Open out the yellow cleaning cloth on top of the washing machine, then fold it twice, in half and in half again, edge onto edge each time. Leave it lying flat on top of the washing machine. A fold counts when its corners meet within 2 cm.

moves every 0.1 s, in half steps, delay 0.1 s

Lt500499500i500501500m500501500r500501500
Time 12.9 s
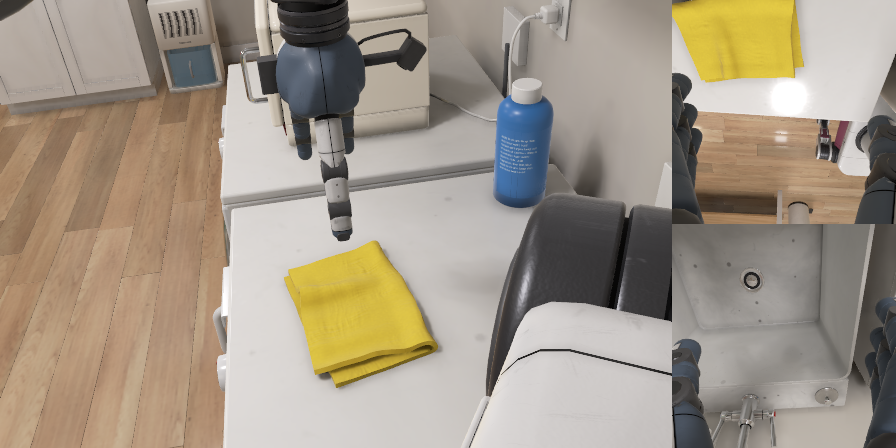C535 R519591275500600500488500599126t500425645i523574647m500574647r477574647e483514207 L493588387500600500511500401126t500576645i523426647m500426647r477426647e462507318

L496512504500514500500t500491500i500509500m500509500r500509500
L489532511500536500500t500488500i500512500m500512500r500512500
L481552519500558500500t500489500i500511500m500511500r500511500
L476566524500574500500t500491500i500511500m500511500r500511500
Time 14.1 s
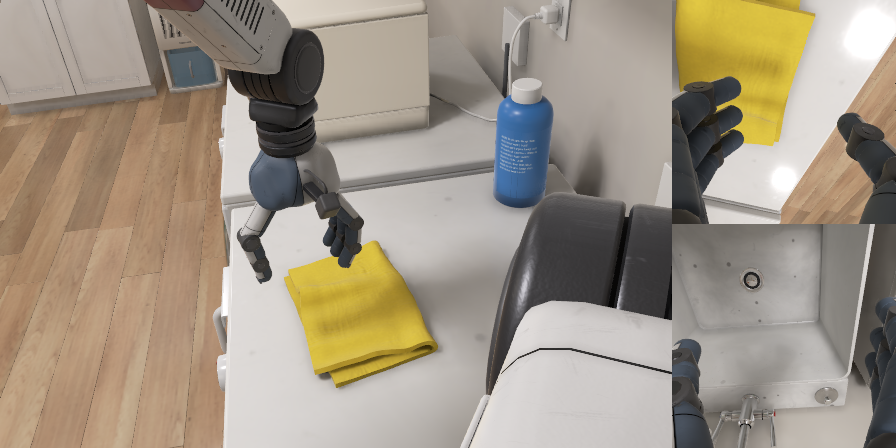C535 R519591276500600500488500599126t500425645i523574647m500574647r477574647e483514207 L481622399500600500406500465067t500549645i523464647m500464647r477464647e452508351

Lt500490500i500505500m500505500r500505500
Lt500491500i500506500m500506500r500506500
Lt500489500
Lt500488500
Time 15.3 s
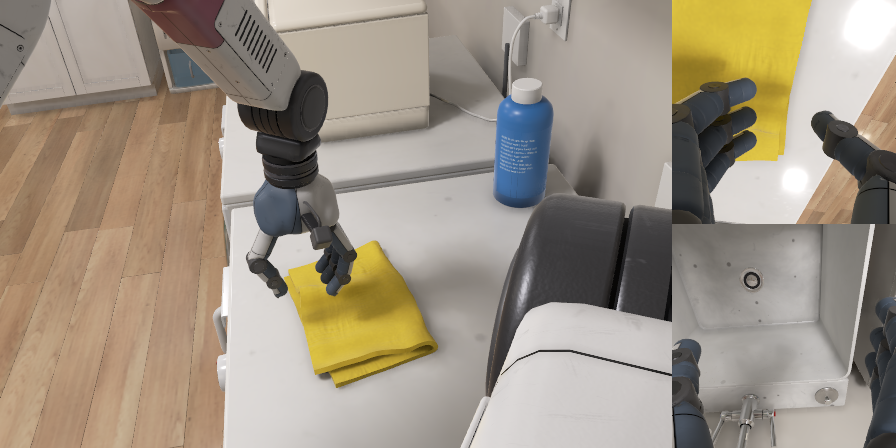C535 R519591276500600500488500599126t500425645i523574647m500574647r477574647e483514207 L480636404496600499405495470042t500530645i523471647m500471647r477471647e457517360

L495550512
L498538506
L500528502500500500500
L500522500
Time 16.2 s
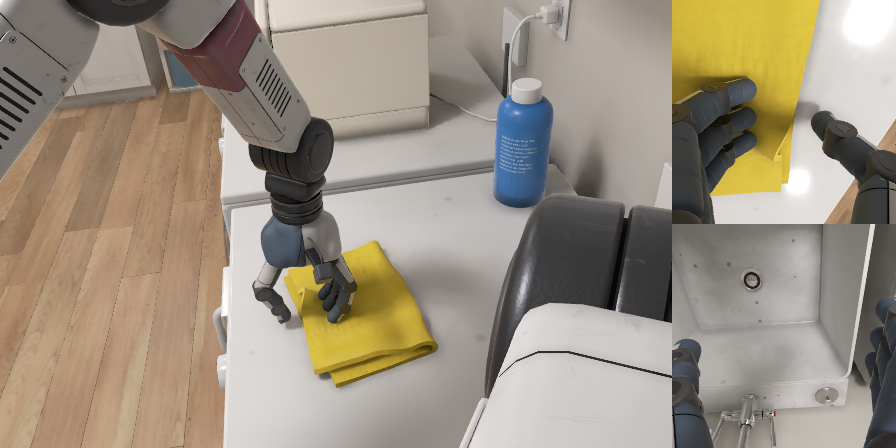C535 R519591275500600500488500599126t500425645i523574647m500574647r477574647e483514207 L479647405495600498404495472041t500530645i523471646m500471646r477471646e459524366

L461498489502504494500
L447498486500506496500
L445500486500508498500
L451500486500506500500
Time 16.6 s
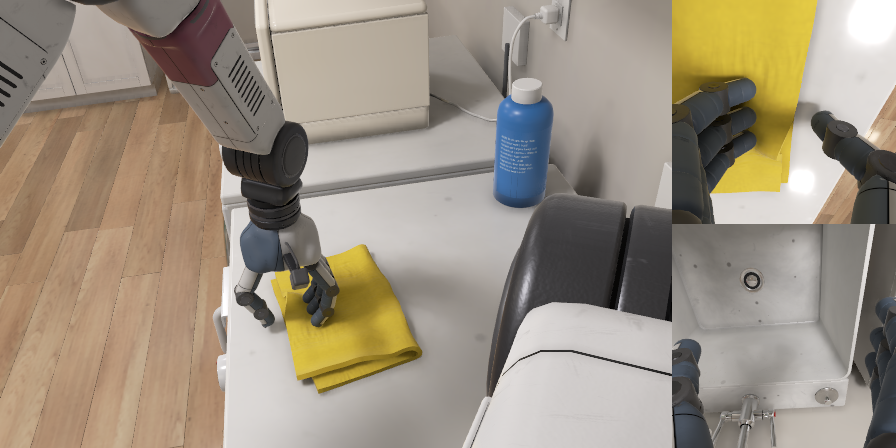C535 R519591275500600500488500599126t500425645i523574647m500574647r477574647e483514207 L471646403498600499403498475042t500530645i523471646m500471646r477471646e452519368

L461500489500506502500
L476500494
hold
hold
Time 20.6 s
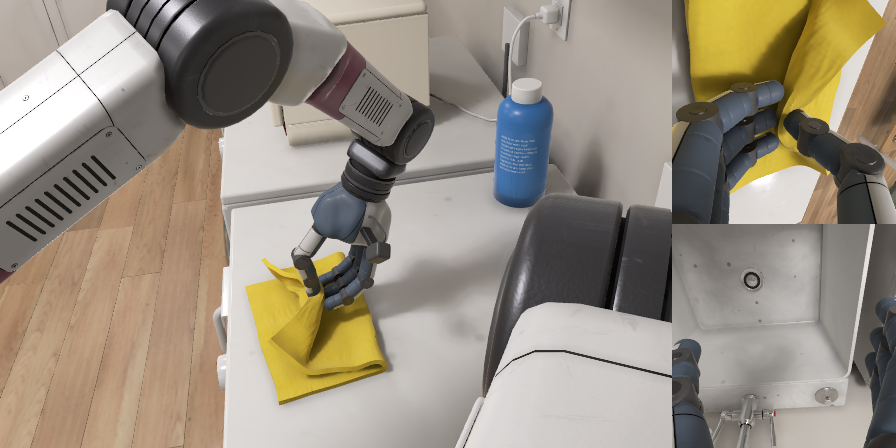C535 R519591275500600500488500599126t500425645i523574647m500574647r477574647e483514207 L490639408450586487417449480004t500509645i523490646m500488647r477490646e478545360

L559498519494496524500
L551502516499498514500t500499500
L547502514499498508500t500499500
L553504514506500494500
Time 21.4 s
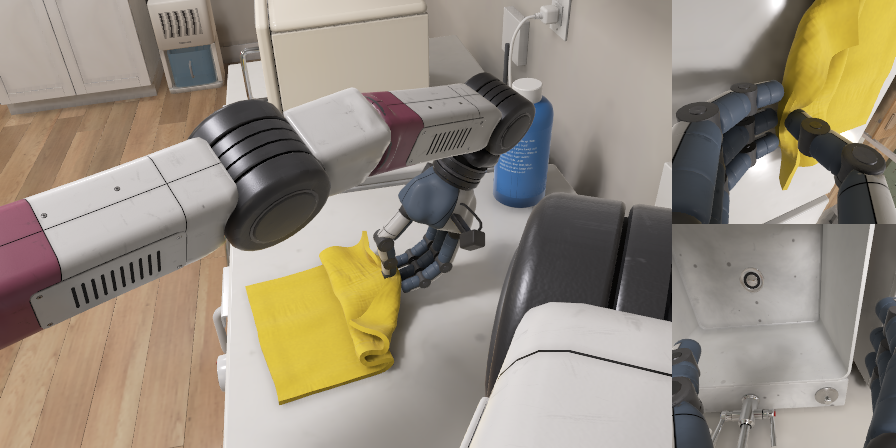C535 R519591275500600500488500599126t500425645i523574647m500574647r477574647e483514207 L515641415458591499412459475004t500510645i523490646m500488647r477490646e479573366

L569512517518506469500
L559508515516504473500
L549506512512502479500
L529504508507502487500
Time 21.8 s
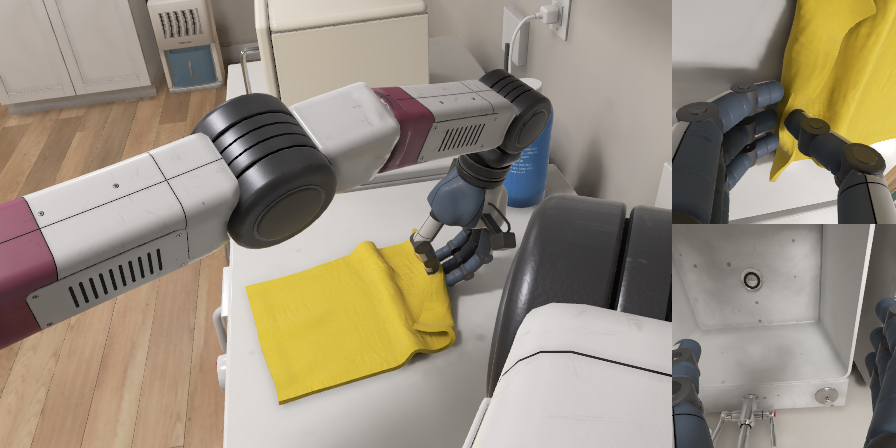C535 R519591275500600500488500599126t500425645i523574647m500574647r477574647e483514207 L527643418474596509406477474004t500510645i523490646m500488647r477490646e480572364

hold
hold
L500500500
hold
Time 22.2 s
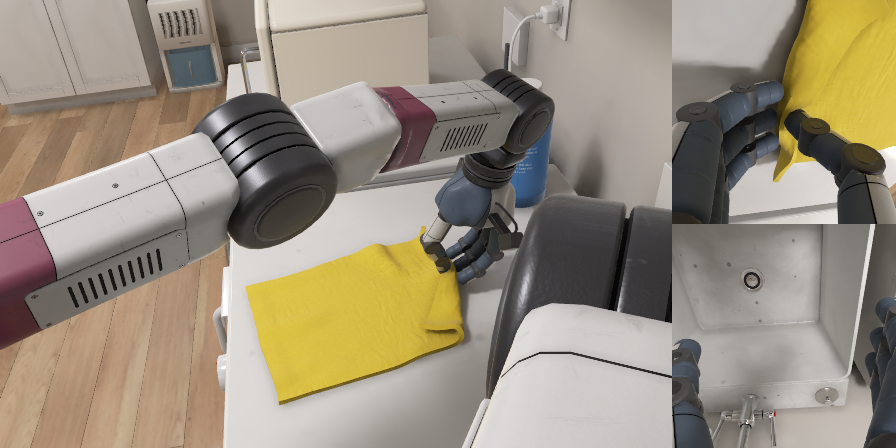C535 R519591275500600500488500599126t500425645i523574647m500574647r477574647e483514207 L528643418476597510406479475004t500510645i523490646m500488647r477490646e481571364

hold
hold
L510504503504502496500
L520508506507502492500
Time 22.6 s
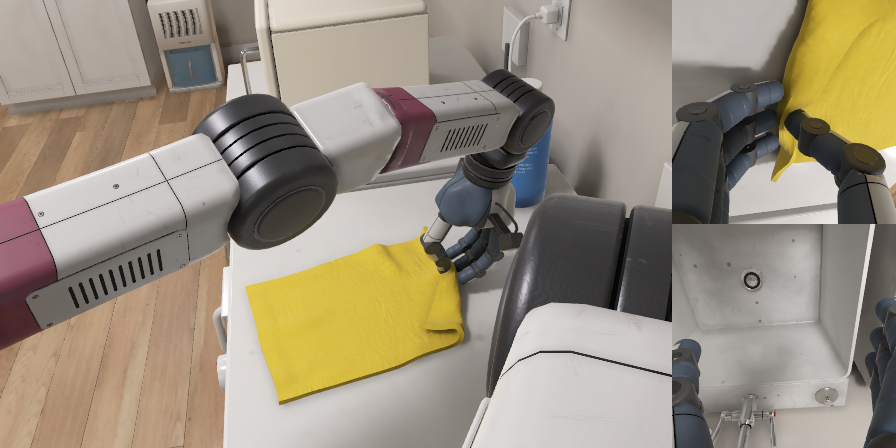C535 R519591275500600500488500599126t500425645i523574647m500574647r477574647e483514207 L529644418478597512405481475004t500510645i523490646m500488647r477490646e481571364

L522510506505502490500
L519508508505502490500
L512504505
hold
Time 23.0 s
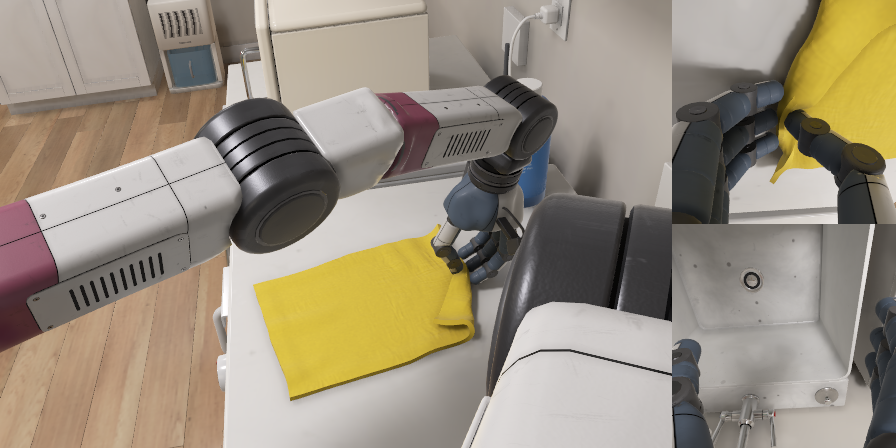C535 R519591275500600500488500599126t500425645i523574647m500574647r477574647e483514207 L532645419482597515404486475004t500510645i523490646m500488647r477490646e481572363

hold
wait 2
Lt500501500i500498501m500499500r500498501
Lt500509500i500492501m500494500r500492501
Lt500517500i500485500m500487500r500486500
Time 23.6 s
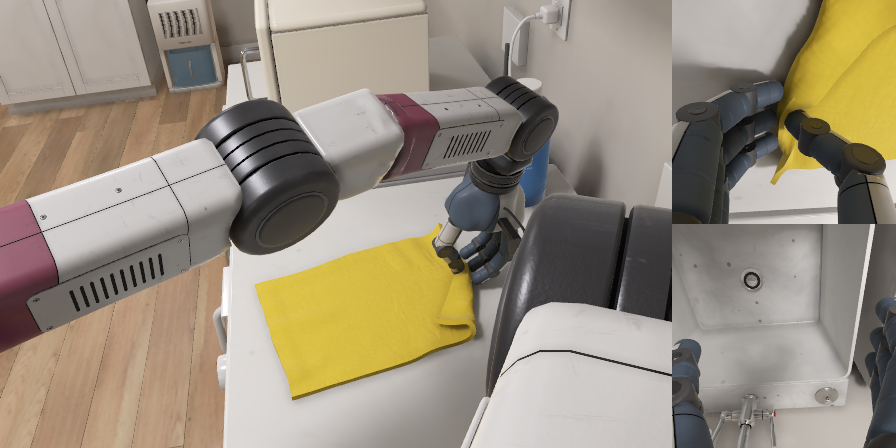C535 R519591275500600500488500599126t500425645i523574647m500574647r477574647e483514207 L532645419482597515404486475011t500513645i523486647m500485647r477485647e481572363

Lt500518500i500484500m500486500r500485500
Li500489500
hold
hold
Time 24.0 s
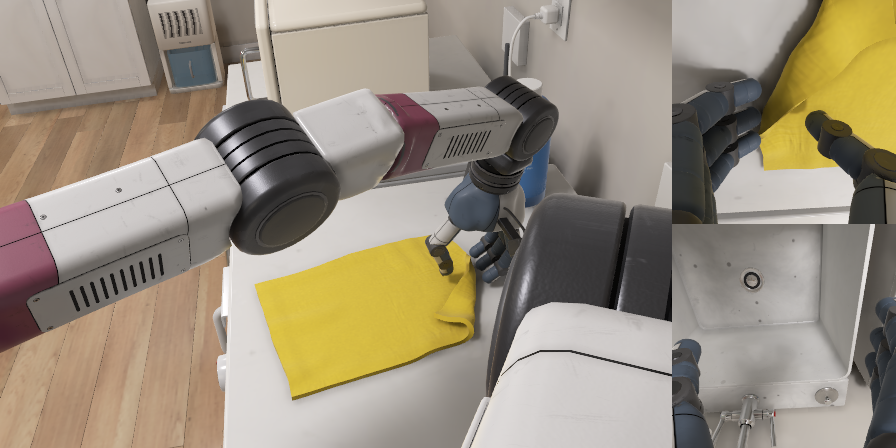C535 R519591275500600500488500599126t500425645i523574647m500574647r477574647e483514207 L532645419482597515404486475037t500528645i523473647m500473647r477473647e481572363

hold
hold
hold
L506492502500500496500
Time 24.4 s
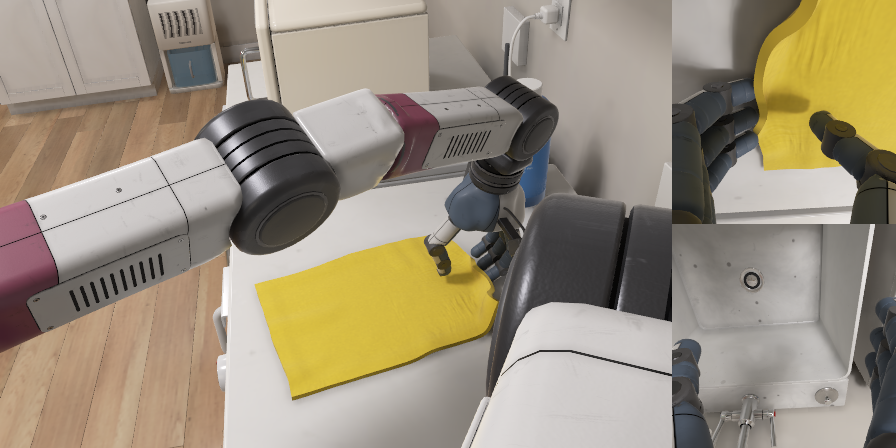C535 R519591275500600500488500599126t500425645i523574647m500574647r477574647e483514207 L532645420483597515404487475039t500529645i523473647m500473647r477473647e481572363

L516478505501500490500
L518462505491496483500
L510452503478490476500
L504460502476488478500
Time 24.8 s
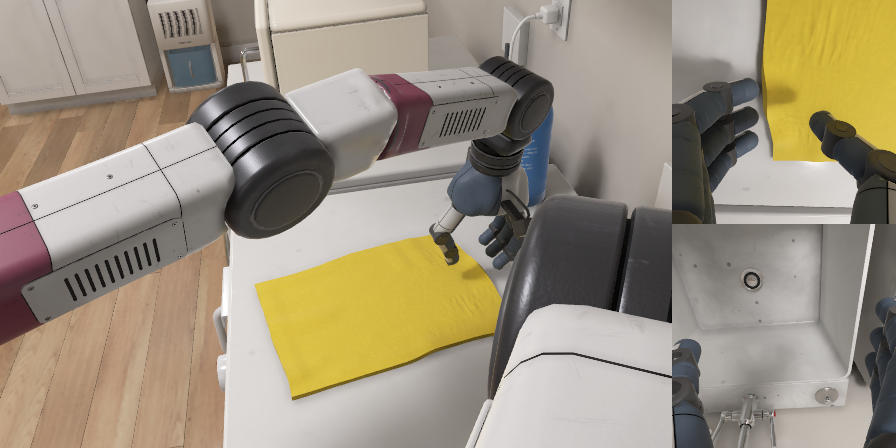C535 R519591275500600500488500599126t500425645i523574647m500574647r477574647e483514207 L536636420496600505404497472039t500529645i523473647m500473647r477473647e479566366

L502480502485494489500
hold
L500502500
hold
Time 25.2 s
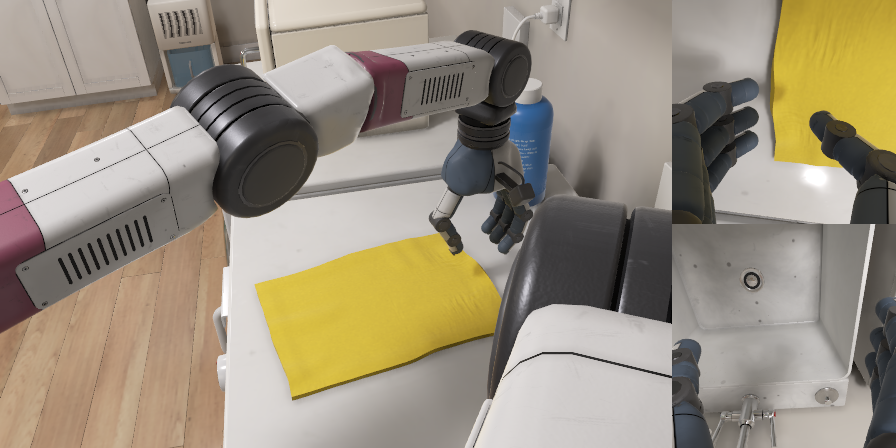C535 R519591275500600500488500599126t500425645i523574647m500574647r477574647e483514207 L536635420498600500405499470039t500529645i523473647m500473647r477473647e477566369

hold
hold
L502518500503498486500
L502534498506498474500
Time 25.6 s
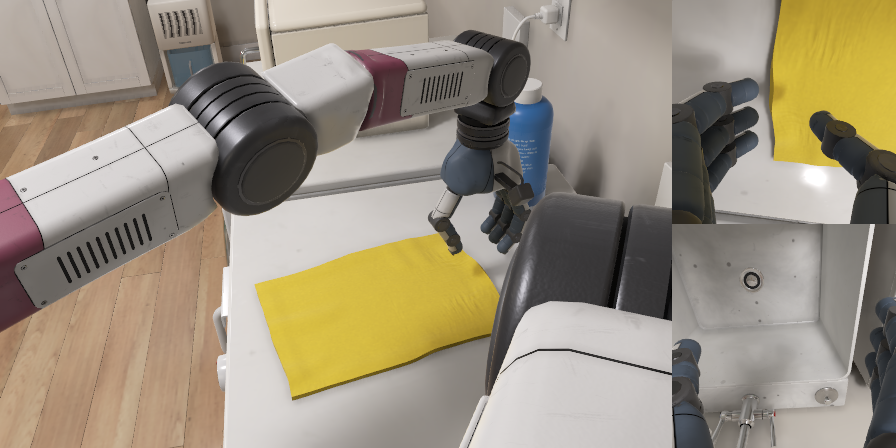C535 R519591276500600500488500599126t500425645i523574647m500574647r477574647e483514207 L536638421505600502405505469039t500529645i523473647m500473647r477473647e477561368

L500532496505498482500
L502530498500498498500
L502530500498500506500
L500526500498500506500
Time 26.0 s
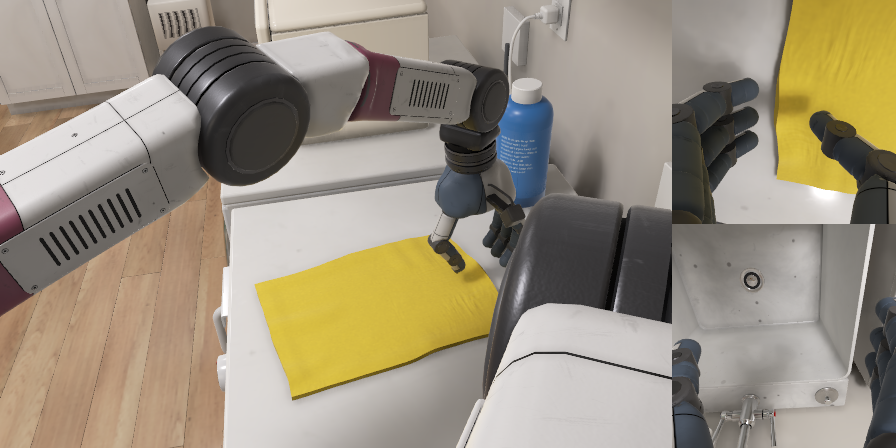C535 R519591276500600500488500599126t500425645i523574647m500574647r477574647e483514207 L537644420507600502405508469039t500529645i523473647m500473647r477473647e477560368

L498518500500500506500
L496518500497500508500
L488516497495500512500
L480510494495500514500
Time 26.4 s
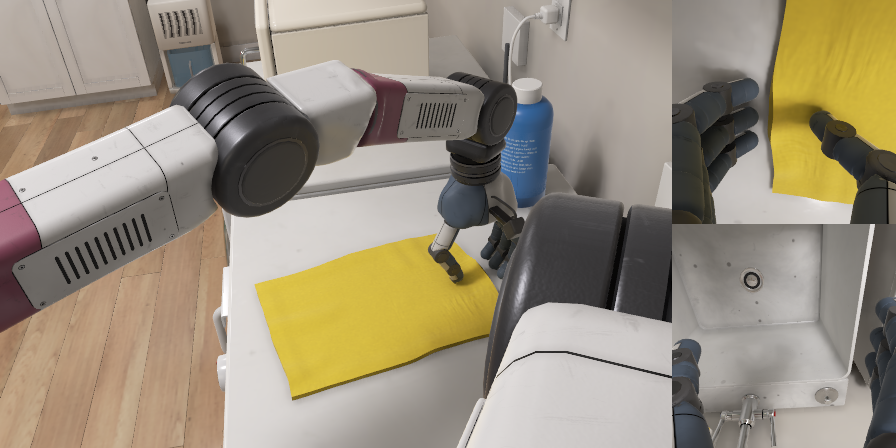C535 R519591276500600500488500599126t500425645i523574647m500574647r477574647e483514207 L535648420502600500405501469039t500529645i523473647m500473647r477473647e477568369

L484502495497500510500
L492500497
L498500500500500502500
hold
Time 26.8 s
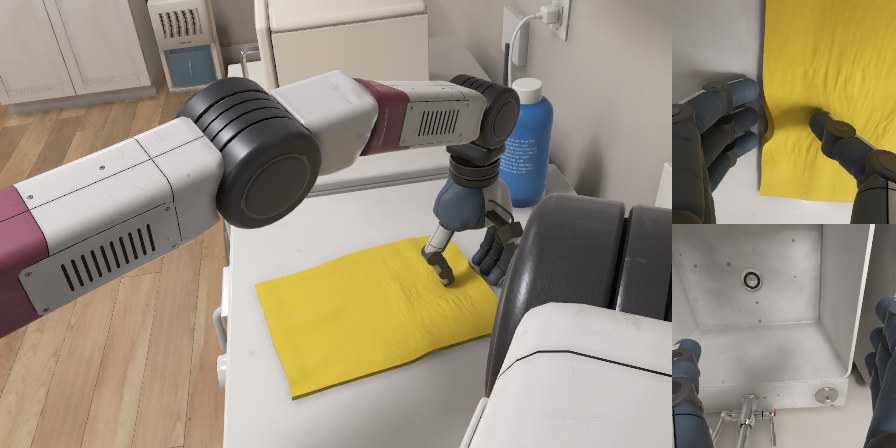C535 R519591275500600500488500599126t500425645i523574647m500574647r477574647e483514207 L533648419497600499405497469039t500529645i523473647m500473647r477473647e477569369

hold
L494500498t500497500i500504500m500504500r500504500
L490502497500500502500t500495500i500505500m500506500r500505500
L490500495i500505500r500505500
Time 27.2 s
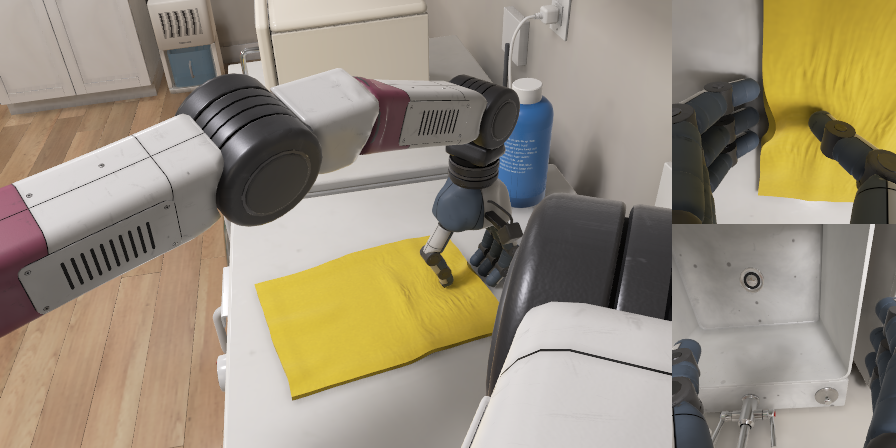C535 R519591275500600500488500599126t500425645i523574647m500574647r477574647e483514207 L532648419496600499405496469032t500526645i523476647m500477647r477476647e477567368

L492500497t500495500i500505500m500506500r500505500
L494498498500500496500t500495500i500506500m500506500r500505500
L492498497503500488500t500495500i500506500m500506500r500505500
L490498497505500482500t500495500i500506500m500506500r500506500e495432486
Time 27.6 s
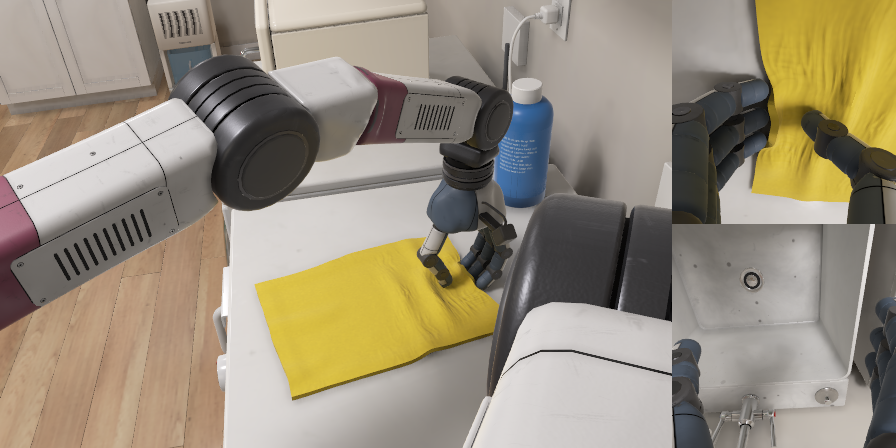C535 R519591275500600500488500599126t500425645i523574647m500574647r477574647e483514207 L530648418500600500405500469021t500521645i523482647m500482647r477481647e477560367

L488496495505500482500t500495500i500506500m500506500r500506500
L492498497505500488500t500495500i500506500m500506500r500506500
L496502498502500494500t500495501i500505500r500506500
Lt500495500
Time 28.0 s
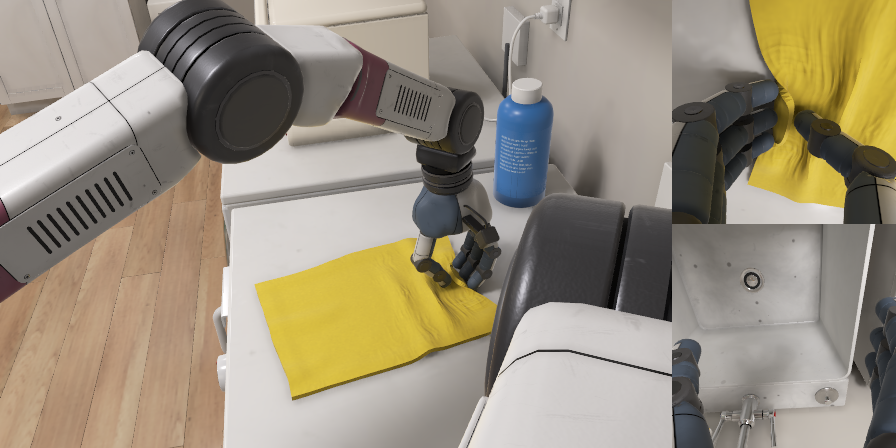C535 R519591275500600500488500599126t500425645i523574647m500574647r477574647e483514207 L529647418509600503405510469011t500516645i523488647m500488647r477487647e476551365

L498498500t500499499m500502499r500501499
L486488495497500510500t500495498i500504499m500505499r500503499
L471480492495500514500t500492497i500506498m500507498r500505498
L457482487500500498500t500491497i500506498m500507498r500506499
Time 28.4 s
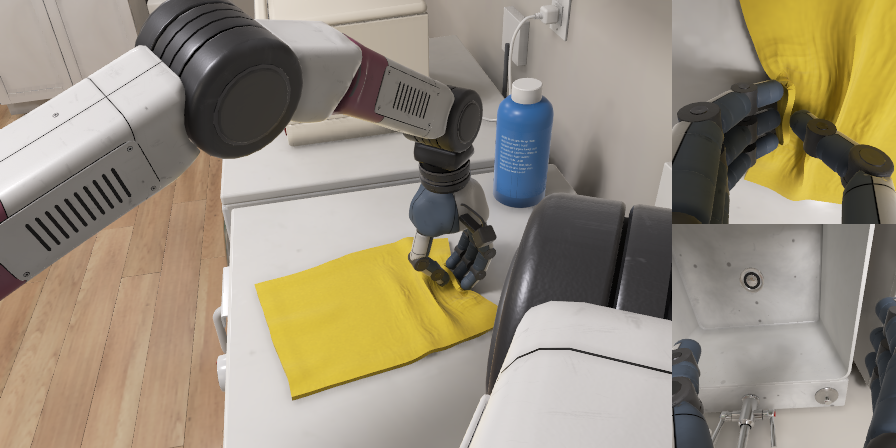C535 R519591275500600500488500599126t500425645i523574647m500574647r477574647e483514207 L526645417504600501405504469003t500512644i523492646m500492646r477491646e476549365

L447490484508500477500r500504499
L441494481511500467500t500495498
L441496479511500467500t500496499i500501500m500504499
L445498480510500469500t500498500i500499501r500499501
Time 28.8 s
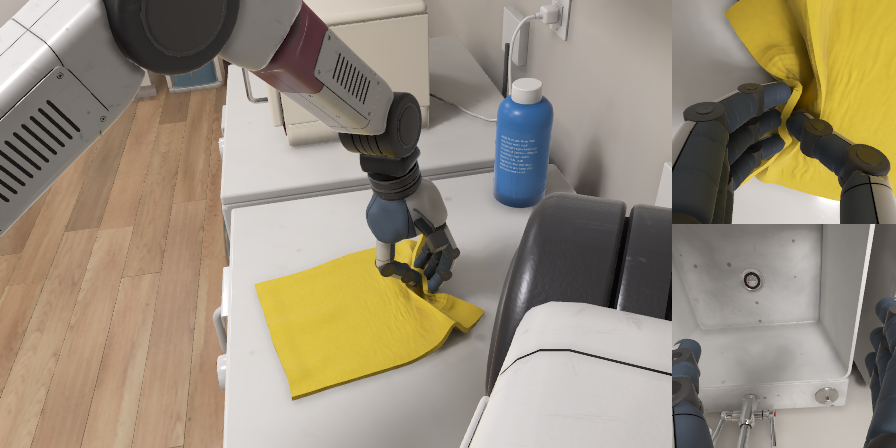C535 R519591275500600500488500599126t500425645i523574647m500574647r477574647e483514207 L514643413525597508408526470002t500511644i523495645m500491647r477495645e462530369

L453498482508500473500t500499500m500503499r500498501
L471498490505500484500
hold
L500502500t500500501i500499500
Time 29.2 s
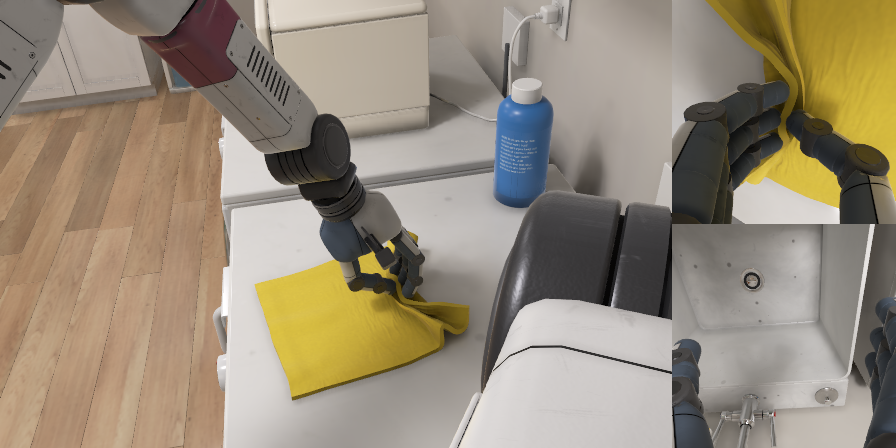C535 R519591275500600500488500599126t500425645i523574647m500574647r477574647e483514207 L508643411537592512412539472002t500511644i523494646m500491647r477493646e449525376

hold
Lm500503499
hold
Lm500503499
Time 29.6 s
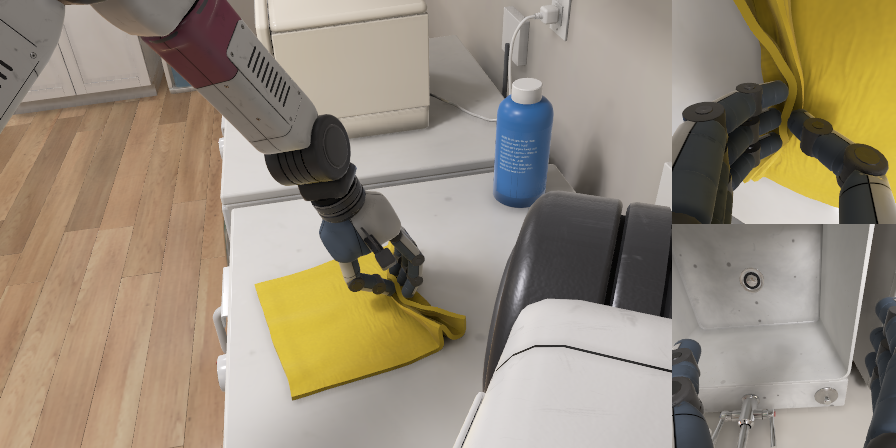C535 R519591275500600500488500599126t500425645i523574647m500574647r477574647e483514207 L508643411537592512412539471003t500512645i523493646m500491647r477493646e449525376

hold
L500500500e491502507
Le485504513
Le483504515
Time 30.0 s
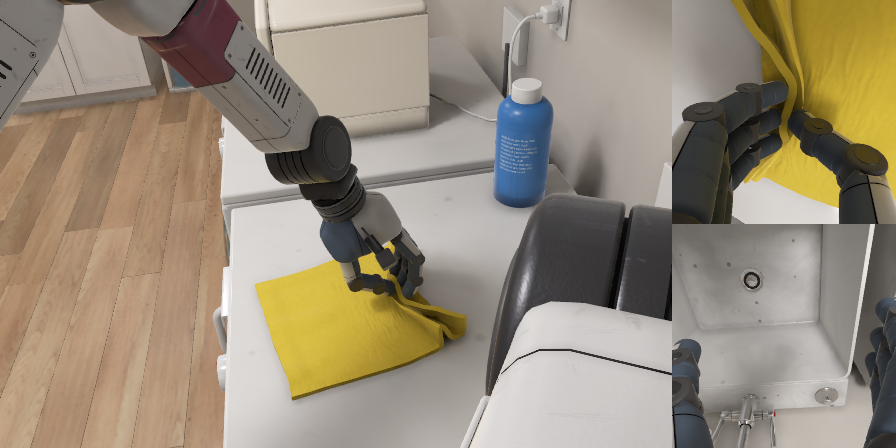C535 R519591275500600500488500599126t500425645i523574647m500574647r477574647e483514207 L508643411537592512412539472003t500512645i523493646m500491647r477493646e448525377

Le481506517
hold
Le481506517
L500500500e476508520
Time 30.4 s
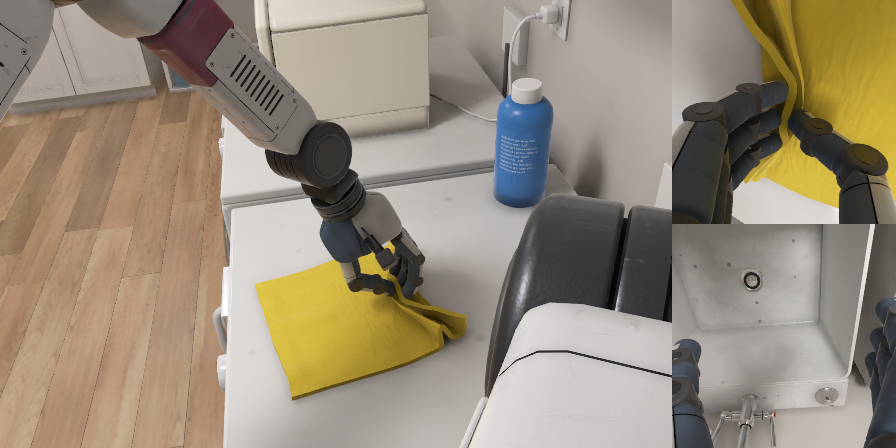C535 R519591275500600500488500599126t500425645i523574647m500574647r477574647e483514207 L508643411537592512412539471003t500512645i523493646m500491647r477493646e444526380

Le481510519
Le479510518
L500500500e474512520
Le472516524
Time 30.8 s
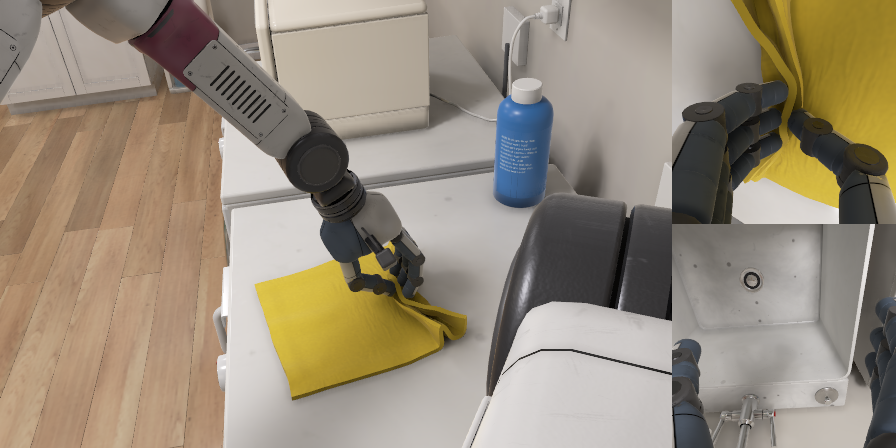C535 R519591275500600500488500599126t500425645i523574647m500574647r477574647e483514207 L508643411537592512412539471003t500512645i523493646m500491647r477493646e439528384

Le468520528
Le462524529
Le455534535
L492500499500500498500e454530531
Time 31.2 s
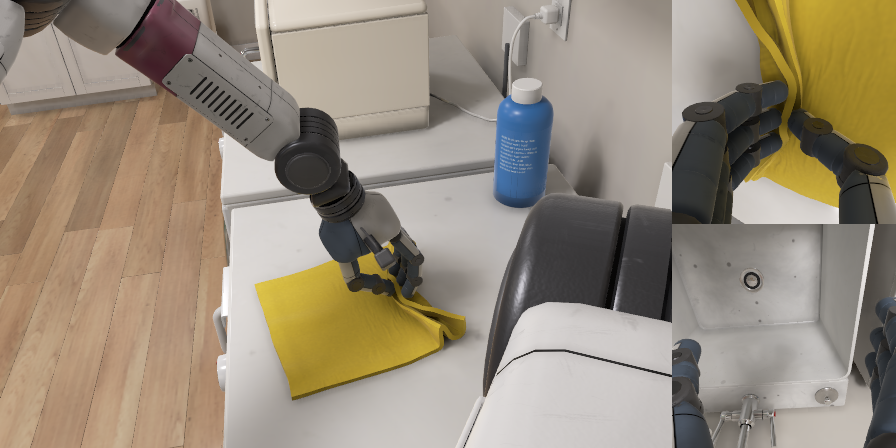C535 R519591275500600500488500599126t500425645i523574647m500574647r477574647e483514207 L508643411537592512412539471003t500512645i523493646m500491647r477493646e431534391

L472500496502500496500e465496507
L451502488503500492500e491462481
L449500488505500488500e534428446
L447502484503502488500e600418405
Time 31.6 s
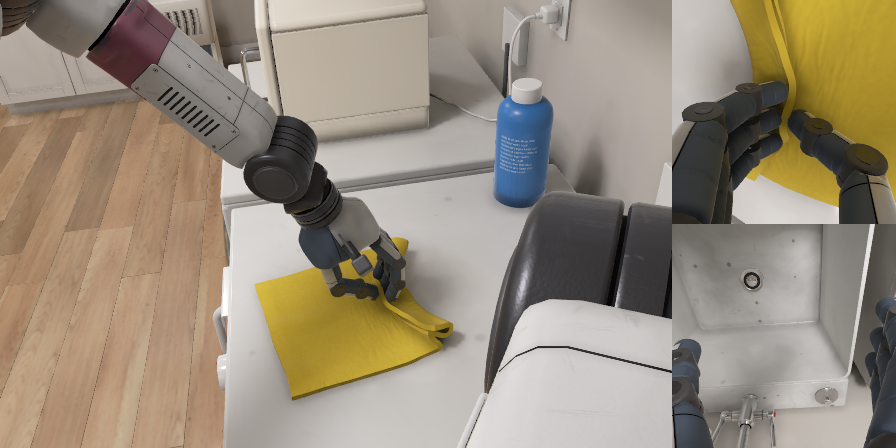C535 R519591275500600500488500599126t500425645i523574647m500574647r477574647e483514207 L498643409543589514415546473003t500512645i523493646m500491647r477493646e430527387

L443504480503502488500
L438500477503500484500
L427498480508500479500e543496465
L421500480508500479500e512506495
